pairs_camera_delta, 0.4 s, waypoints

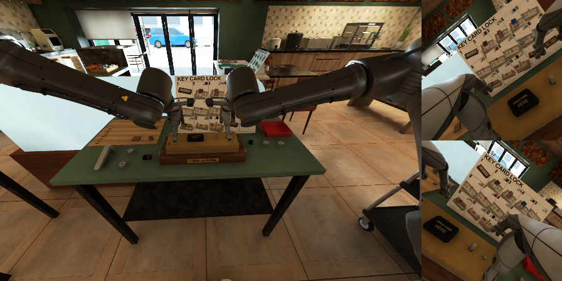R 60 -49 580, 0 78 63, -5 -63 78, 104, tips 9 -10 133, 26 112 135, 7 112 136, -11 44 71. L -130 -45 573, 0 78 63, 5 63 -77, 104, tips 9 10 133, 26 -112 135, 7 -113 136, -11 -43 71. Base. Camera 444, 0 -79 -62

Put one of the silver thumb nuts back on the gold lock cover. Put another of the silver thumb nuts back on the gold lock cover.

R: position x=+44 y=-7 z=+2 rotation rx=+0.0 ry=-1.9 rz=-1.6 grip=-17 thumb thumb_x=+1 thumb_y=+10 thumb_z=+1 index index_x=+0 index_y=-13 index_z=+1 middle middle_x=+0 middle_y=-11 middle_z=+0 ring ring_x=+0 ring_y=+0 ring_z=-1 | L: position x=-41 y=+1 z=+0 rotation rx=+0.0 ry=+2.3 rz=+1.9 grip=-19 thumb thumb_x=+2 thumb_y=-14 thumb_z=+1 index index_x=+0 index_y=+10 index_z=+0 middle middle_x=+0 middle_y=+11 middle_z=+0 ring ring_x=+0 ring_y=+0 ring_z=+0 | base forward=+0 left=+0 turn_left=+0.0
